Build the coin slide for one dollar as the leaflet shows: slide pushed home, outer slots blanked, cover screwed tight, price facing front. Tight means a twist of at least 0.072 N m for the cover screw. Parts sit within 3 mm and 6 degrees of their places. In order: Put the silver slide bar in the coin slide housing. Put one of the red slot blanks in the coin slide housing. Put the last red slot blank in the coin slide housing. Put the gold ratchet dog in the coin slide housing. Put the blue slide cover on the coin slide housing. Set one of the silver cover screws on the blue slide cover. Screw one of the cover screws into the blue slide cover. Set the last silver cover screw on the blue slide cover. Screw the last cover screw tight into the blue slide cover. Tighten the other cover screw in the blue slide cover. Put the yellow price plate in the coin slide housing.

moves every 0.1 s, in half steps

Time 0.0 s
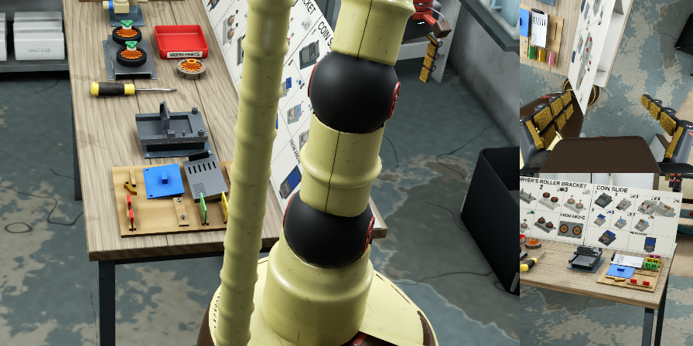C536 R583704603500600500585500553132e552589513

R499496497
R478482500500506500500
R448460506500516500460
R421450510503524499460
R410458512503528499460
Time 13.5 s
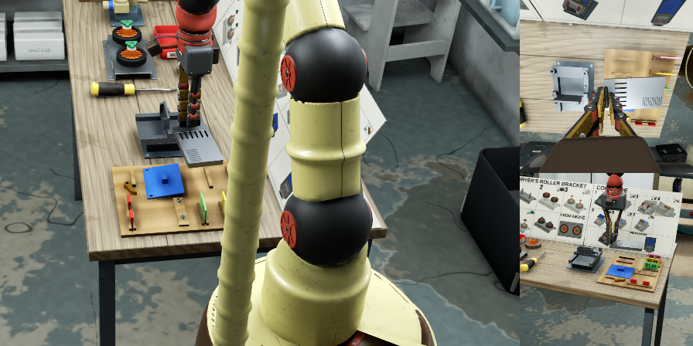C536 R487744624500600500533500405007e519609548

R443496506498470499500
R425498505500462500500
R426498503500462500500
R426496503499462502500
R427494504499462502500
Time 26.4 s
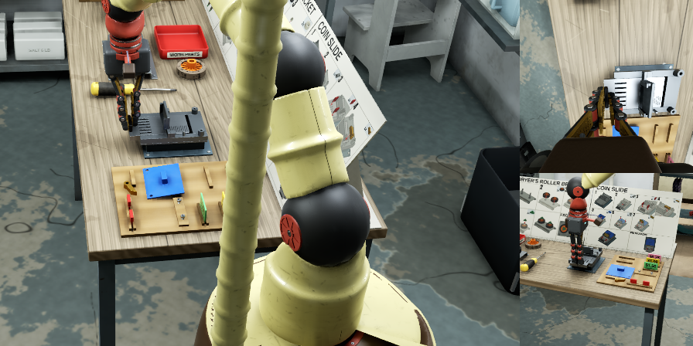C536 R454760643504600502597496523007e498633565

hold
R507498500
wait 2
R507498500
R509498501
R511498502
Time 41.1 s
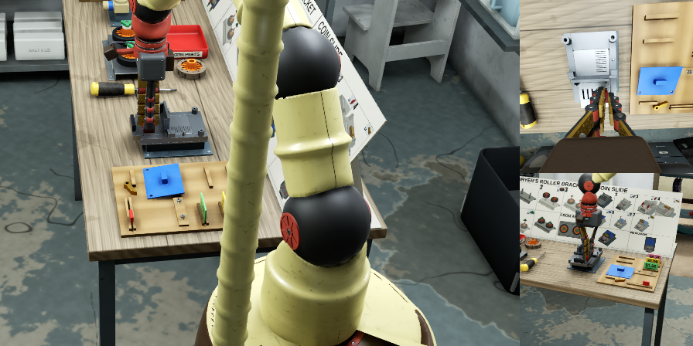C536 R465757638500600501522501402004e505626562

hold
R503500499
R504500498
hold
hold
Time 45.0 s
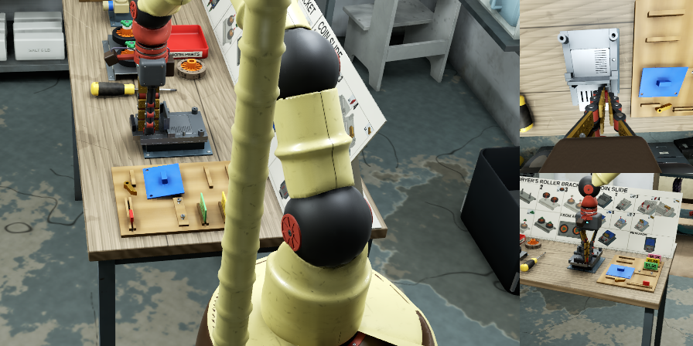C536 R465761638499600500522501402004e504629564

hold
hold
R502514497
R502510497
R502504497
R502500497
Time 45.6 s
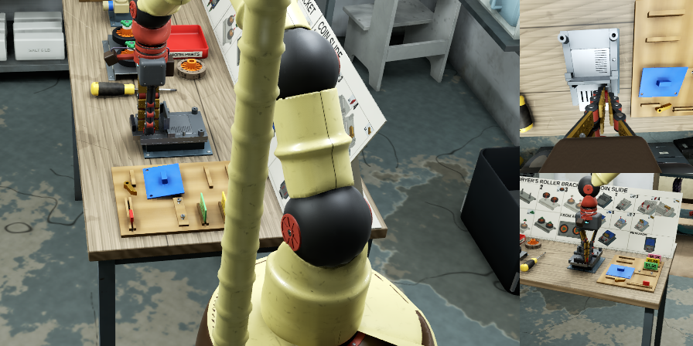C536 R465761638499600500522500402004e504629564

R502496497
R502492497
hold
R502492497
hold
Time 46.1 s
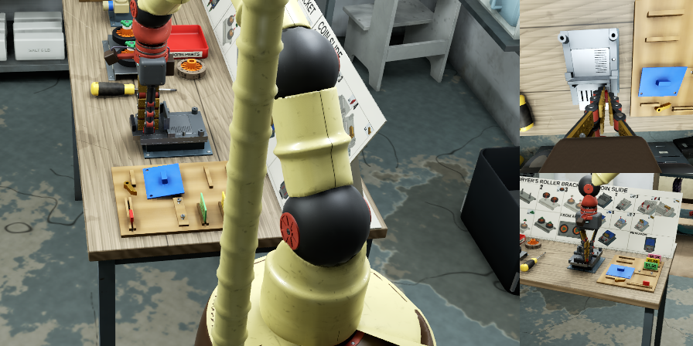C536 R465760638499600500522500402004e505628563

hold
R501496498
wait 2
R503498499
R503500499
R503502499
R503502499
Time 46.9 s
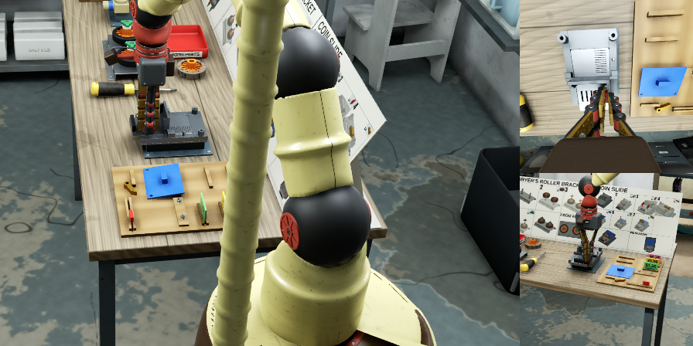C536 R465761638499600500522500402004e505628564

hold
R502500497500500500514
R502500497500500500512
hold
hold
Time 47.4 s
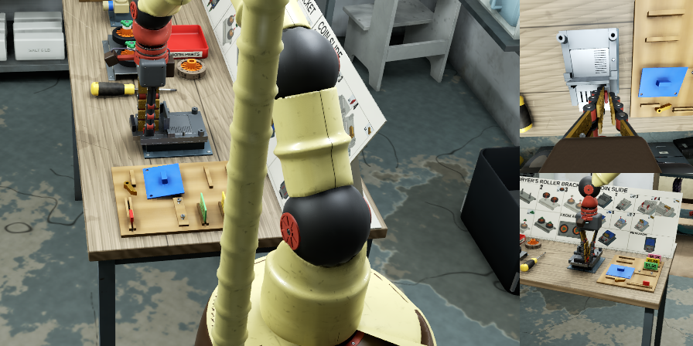C536 R465761638499600500522500402013e505628564

hold
hold
hold
hold
R503490499
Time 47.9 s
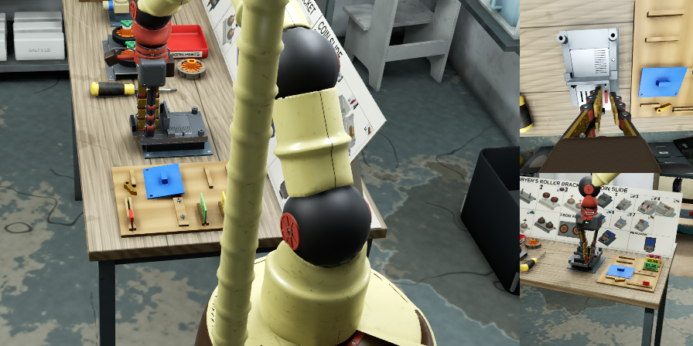C536 R465761638499600500522500402017e505628564

R503482499
R503476499
R502474497
R502474497500496500500
R501470496500494500500
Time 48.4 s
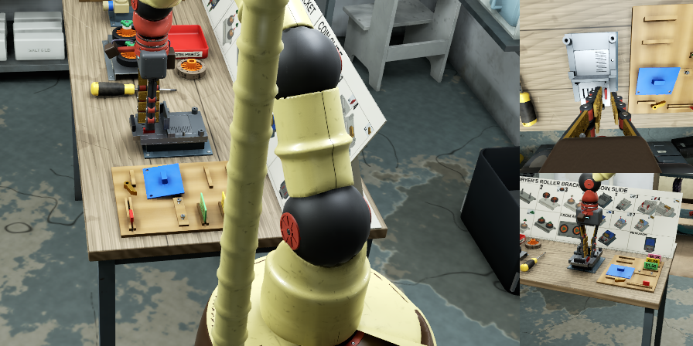C536 R465755638499600500524500403018e506625562

R499464490499490497500
R499460487499488497500
R499472490
hold
hold
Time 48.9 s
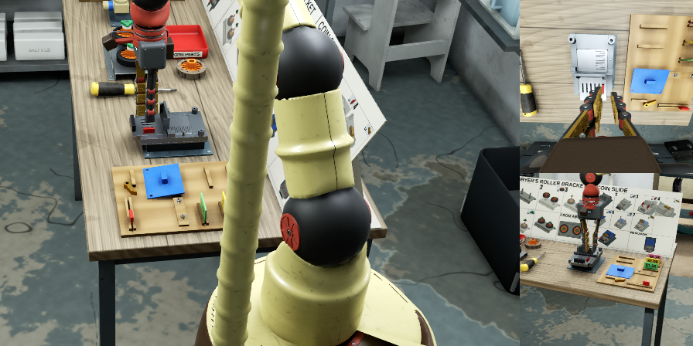C536 R465750636500600500529500404018e506622559

hold
R502498479500484500500
R502498461500470500500
R501498448500464500500
R501500448500464500500
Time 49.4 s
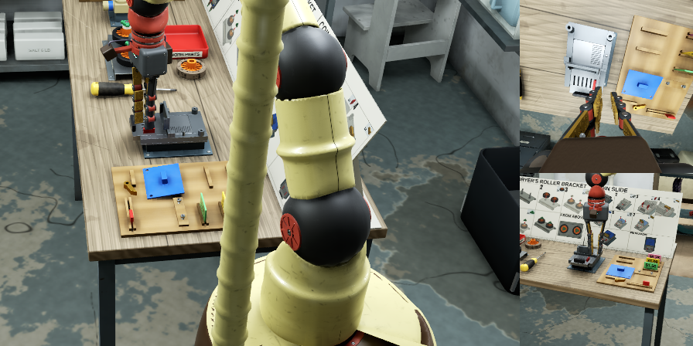C536 R464750629500600500548500412018e506619555

R501500448500464500500
R501500448499464502500
R502500446499464502500
R503500449500464500500
R502498451500464500500
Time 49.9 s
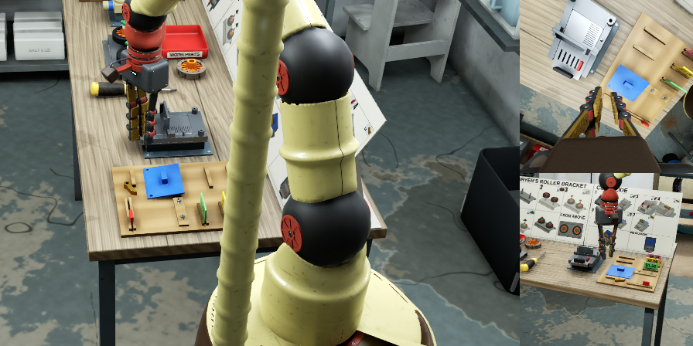C536 R464751616500600501573500432018e507614548

R500500450498464499500
R502502451498464499500
R503502449500464500500
R503498449499464502500
R504496447499464502500
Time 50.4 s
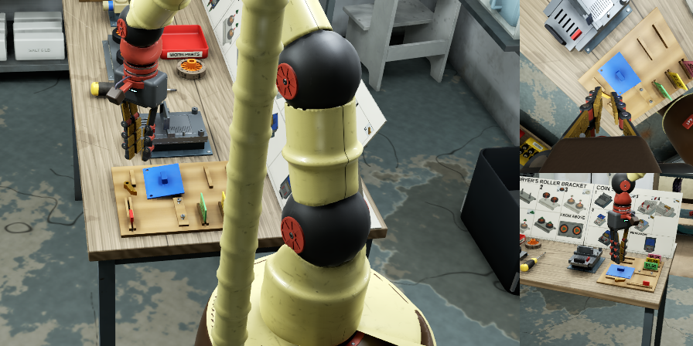C536 R464752603500600500591500459018e508610541

R503498449500464500500
R501500448498464499500
R499502447498464499500
R501502448499464502500
R501500448499464502500
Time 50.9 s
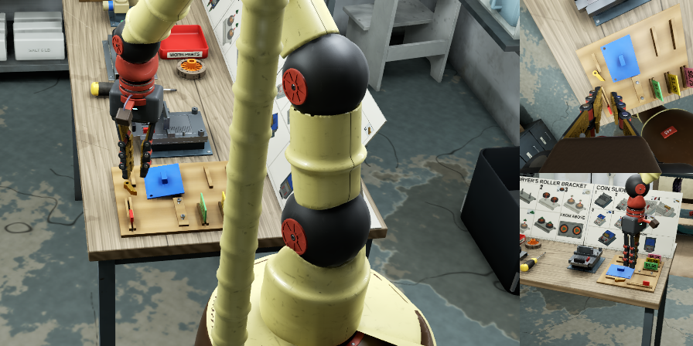C536 R464753589500600501600500491018e508607534

R502498451500466500500
R501506455498470499500
R503514459498474499500
R503524466497480501500
R501528469499484502500
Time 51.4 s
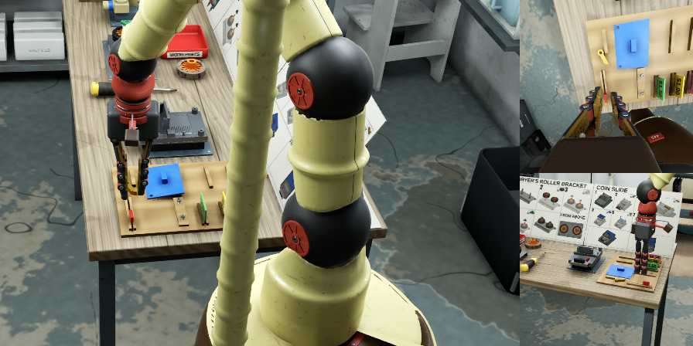C536 R463757579500600500599500515018e508606529

R503532471499486502500
R505530474500488500500
R505518482500492500500
hold
hold
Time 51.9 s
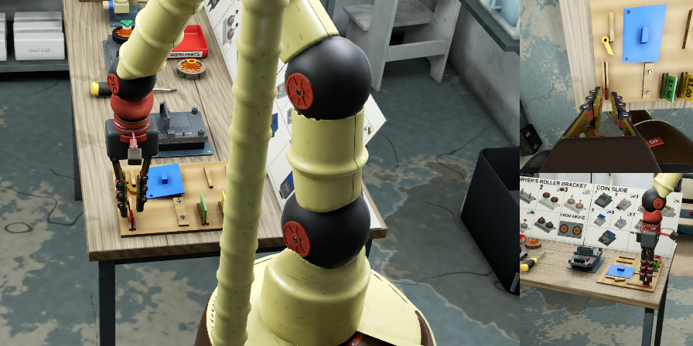C536 R463762574500600500598500522018e506608529

hold
hold
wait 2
R503504499
R503510499
R503514499
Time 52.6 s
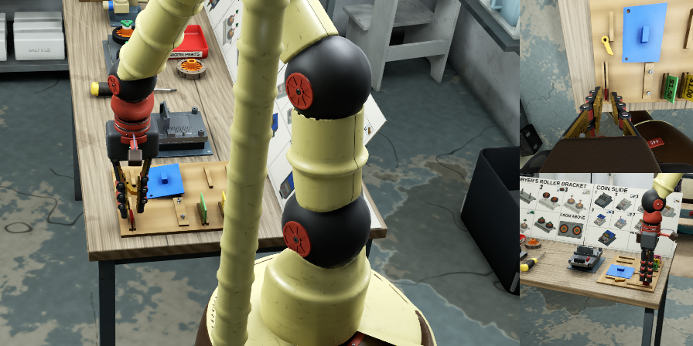C536 R464763574500600500598500522018e505608530

R503512499
R503512499
R501510498
hold
R503500499
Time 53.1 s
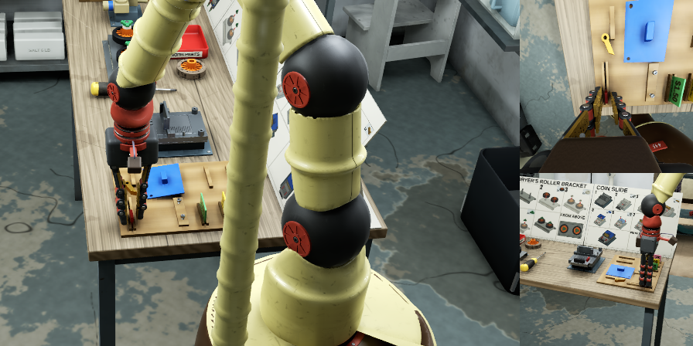C536 R463767574500600500598500522018e503610532

hold
R503496499499500502482
hold
hold
R503498499
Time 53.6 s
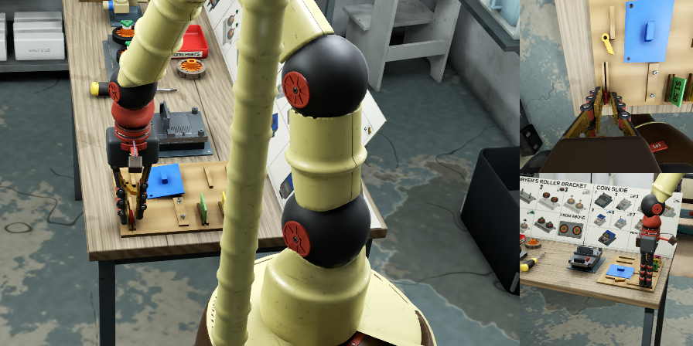C536 R463767574500600499598501522015e504610532

hold
hold
hold
hold
hold
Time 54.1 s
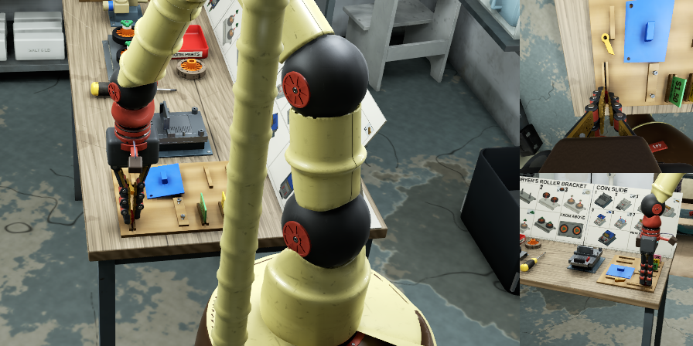C536 R463767574500600499598501522005e504610532

hold
hold
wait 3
R503490499
R503482499
R503478499
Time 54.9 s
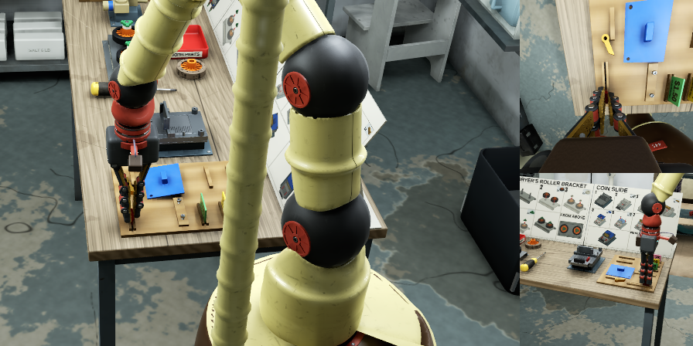C536 R463766575500600499598501522004e504610531

R503474502500502500500
R505452518501514498500
R504430537501528498500
R503434553500536500500
R502456559500538500500
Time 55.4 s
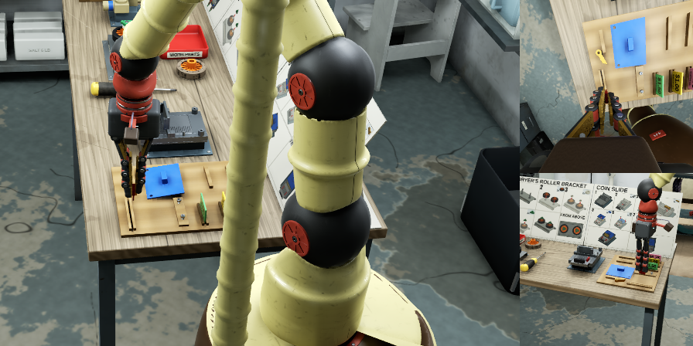C536 R464753581500600500600500506004e509605529

R501478563500538500500
R500488565501538498500
R502494566501538498500
R502494566502540501500
R503494564502538501500
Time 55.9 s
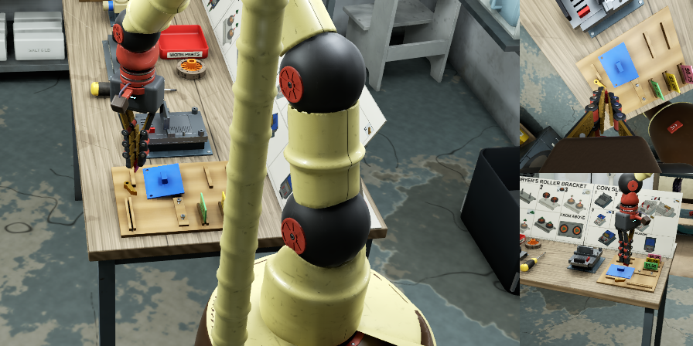C536 R463751598500600499596499471004e508608537

R502492566502538501500
R501492568500538500500
R501492568500538500500
R503492564503538499500
R504492563503538499500
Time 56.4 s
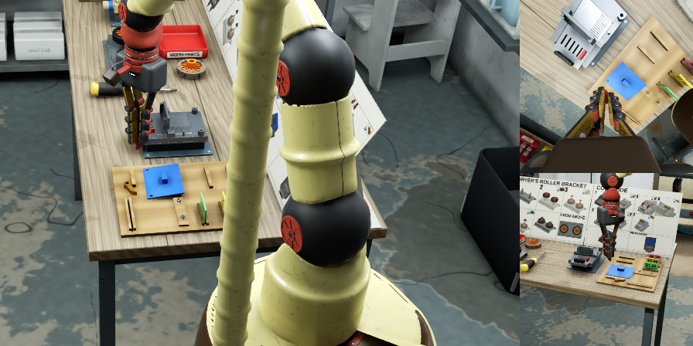C536 R463749615500600499581499441004e507613547

R507492562502538501500
R504494565502538501500
R503492567502540501500
R502494566500538500500
R502492566500538500500
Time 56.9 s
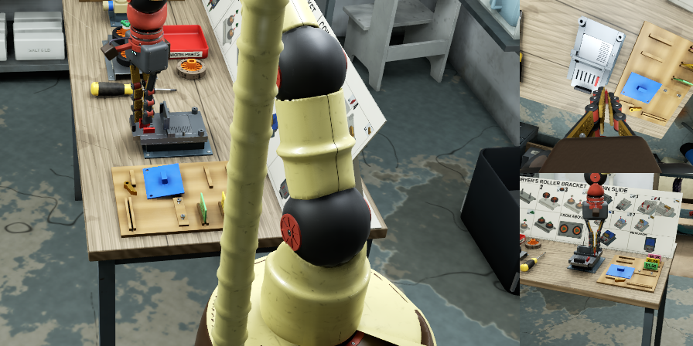C536 R464748632500600499555499417004e506620556

R503492564503538499500
R502496559503534499500
R501504553502530501500
R501516546501526503500
R498524539501520503500
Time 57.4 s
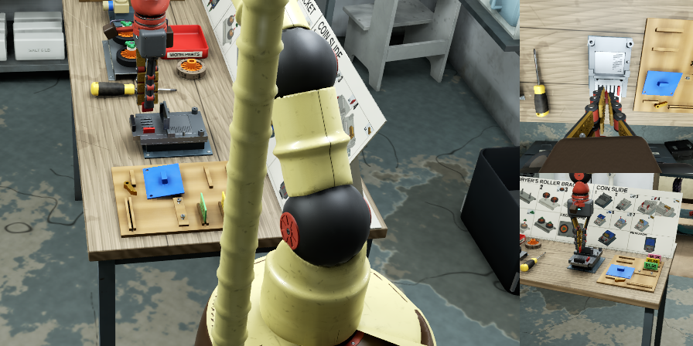C536 R463750647500600499529499404004e505629566

R498524525502512501500
R501520510502506501500
R503518499502504501500
R502514497
R501510498
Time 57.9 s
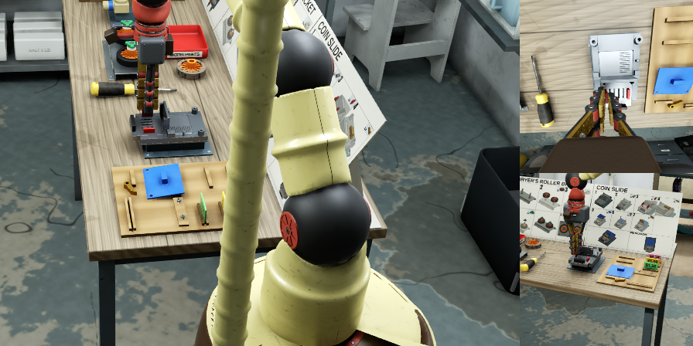C536 R463756651499600500522500402004e504633569

Re494506513
hold
R502496497
hold
hold
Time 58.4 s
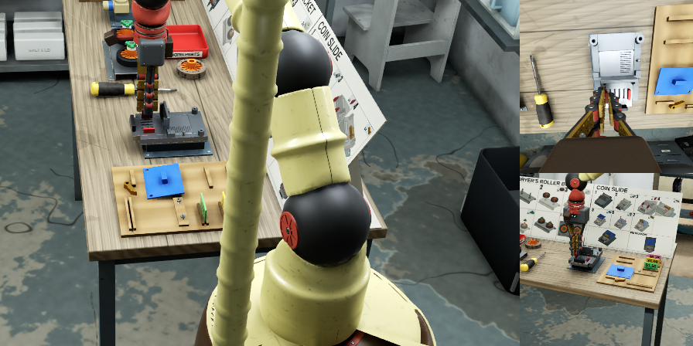C536 R463756651499600500522500402004e504633570

hold
hold
R500498500
R500500500
R498500499
R498500499
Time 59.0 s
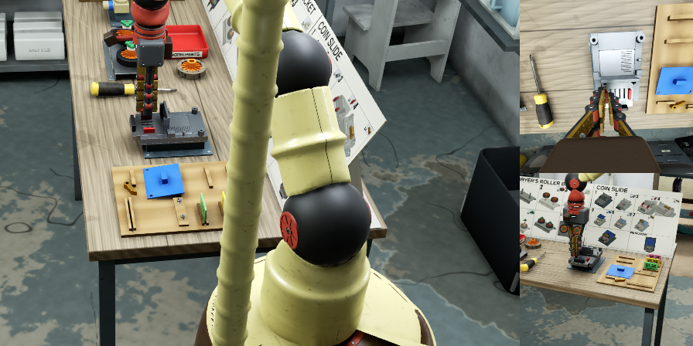C536 R462757651499600500522500402004e504634570

R500498500
hold
hold
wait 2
R501496498503500499500
hold
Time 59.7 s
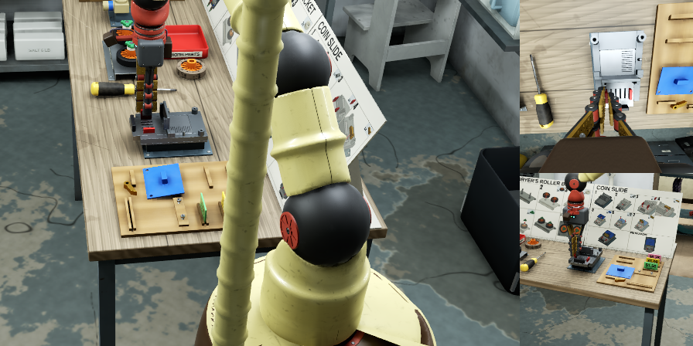C536 R462757651499600500522500402004e503634570

hold
hold
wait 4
R502498497
R502500497
hold
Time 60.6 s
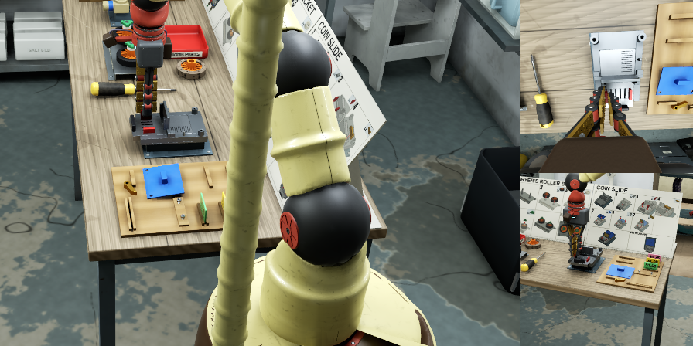C536 R462757651499600501522501402004e503634570

R501500498
hold
R501502498
hold
hold
hold
hold
hold
hold
hold
R502500497
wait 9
R503500495
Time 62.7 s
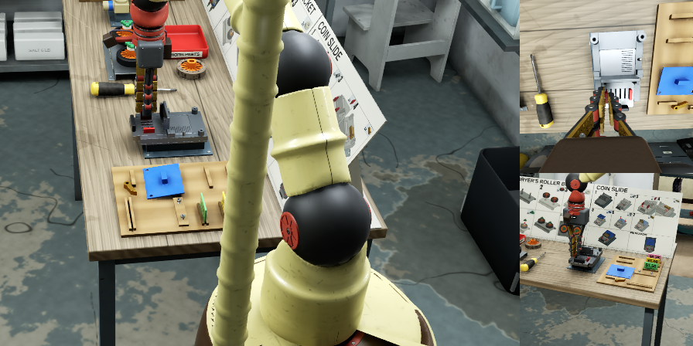C536 R462757651499600501522501402004e503634570

hold
hold
hold
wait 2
R503496495
hold
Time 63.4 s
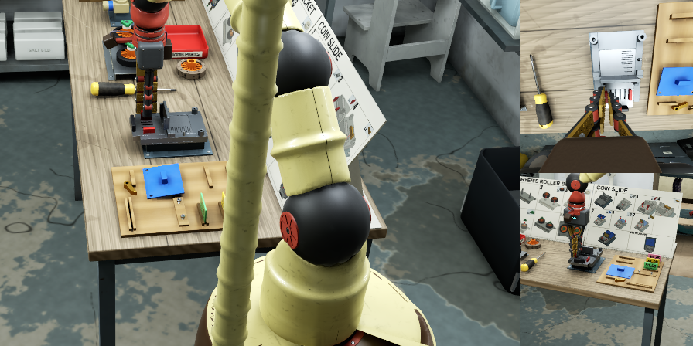C536 R462758651499600501522501403004e504633569

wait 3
R502498497
R502500497
R502502497
R502506497
R502506497
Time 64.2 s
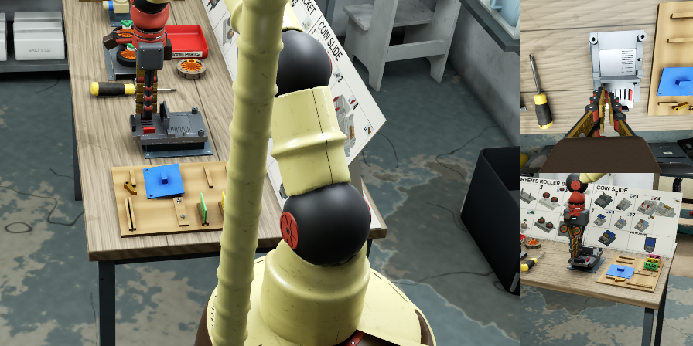C536 R462759651499600501522501403004e503634570

R502506497
R502504497
R502502497
R502502497
R502504497
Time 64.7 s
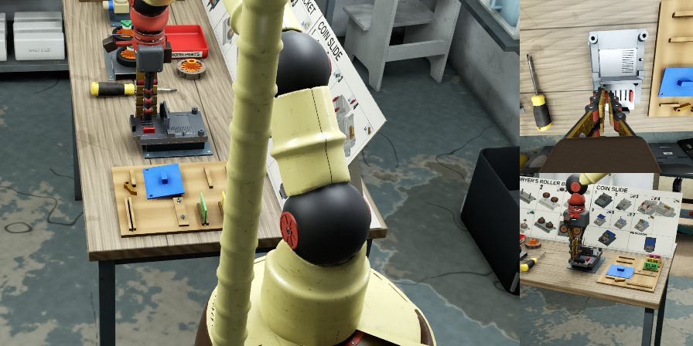C536 R462760651499600501522501402004e503634570

R502504497
R502504497
R502504497
hold
hold
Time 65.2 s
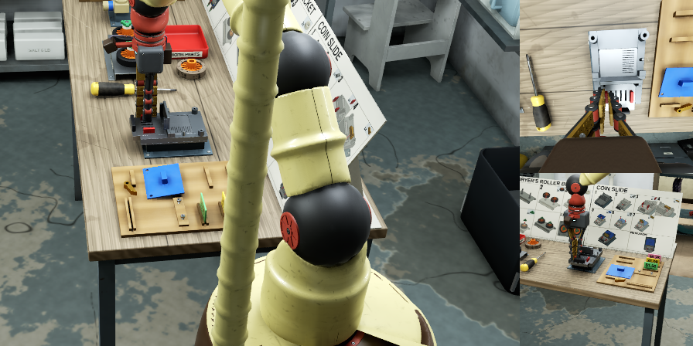C536 R462760651499600501522501402004e503635570

R502502497
R502500497500500500514
R502500497500500500512
hold
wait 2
R500496500
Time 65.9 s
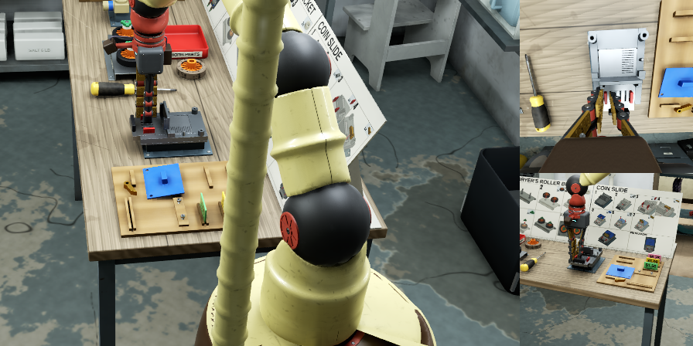C536 R463761651499600501522501402017e503635570

hold
hold
hold
hold
R501488498
R501480496
